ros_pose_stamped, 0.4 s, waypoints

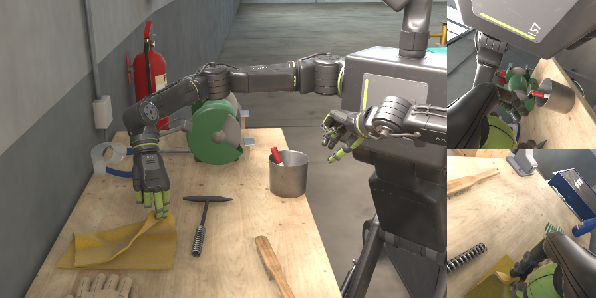R 602 -284 104, 1 -2 -100, 47 89 -1, 1, tips 15 34 125, 24 50 126, 7 51 126, -10 42 56, -22 42 51. L 270 -57 218, 11 -56 -82, 70 64 -33, 34, tips 16 -22 125, 24 -71 126, 6 -71 125, -10 -40 66, -22 -39 60. Camera 1171 486 648, -66 -65 -38, -70 71 -2
right_pose: {position: {x: 0.6019, y: -0.2841, z: 0.1037}, orientation: {x: 0.240, y: 0.971, z: -0.006, w: 0.009}}
right_gripper: {position: 0.0014}
right_thumb: {thumb_x: 0.0146, thumb_y: 0.0342, thumb_z: 0.1252}
right_index: {index_x: 0.0237, index_y: 0.0501, index_z: 0.1257}
right_middle: {middle_x: 0.0072, middle_y: 0.0511, middle_z: 0.1259}
right_ring: {ring_x: -0.0104, ring_y: 0.0421, ring_z: 0.0560}
right_little: {little_x: -0.0218, little_y: 0.0418, little_z: 0.0512}
left_pose: {position: {x: 0.2702, y: -0.0566, z: 0.2177}, orientation: {x: 0.347, y: 0.890, z: -0.249, w: 0.161}}
left_gripper: {position: 0.0343}
left_thumb: {thumb_x: 0.0156, thumb_y: -0.0220, thumb_z: 0.1246}
left_index: {index_x: 0.0242, index_y: -0.0713, index_z: 0.1257}
left_middle: {middle_x: 0.0061, middle_y: -0.0713, middle_z: 0.1252}
left_ring: {ring_x: -0.0101, ring_y: -0.0398, ring_z: 0.0660}
left_little: {little_x: -0.0215, little_y: -0.0389, little_z: 0.0597}

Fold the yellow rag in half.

right_pose: {position: {x: 0.5990, y: -0.2851, z: 0.1090}, orientation: {x: 0.235, y: 0.972, z: -0.004, w: 0.006}}
right_gripper: {position: 0.0000}
right_thumb: {thumb_x: 0.0168, thumb_y: 0.0533, thumb_z: 0.1186}
right_index: {index_x: 0.0212, index_y: 0.0418, index_z: 0.1226}
right_middle: {middle_x: 0.0058, middle_y: 0.0427, middle_z: 0.1216}
right_ring: {ring_x: -0.0104, ring_y: 0.0431, ring_z: 0.0555}
right_little: {little_x: -0.0214, little_y: 0.0416, little_z: 0.0513}
left_pose: {position: {x: 0.2702, y: -0.0565, z: 0.2176}, orientation: {x: 0.347, y: 0.890, z: -0.249, w: 0.161}}
left_thumb: {thumb_x: 0.0155, thumb_y: -0.0217, thumb_z: 0.1246}
left_index: {index_x: 0.0241, index_y: -0.0722, index_z: 0.1257}
left_middle: {middle_x: 0.0061, middle_y: -0.0717, middle_z: 0.1253}
left_ring: {ring_x: -0.0101, ring_y: -0.0398, ring_z: 0.0659}
left_little: {little_x: -0.0213, little_y: -0.0388, little_z: 0.0597}
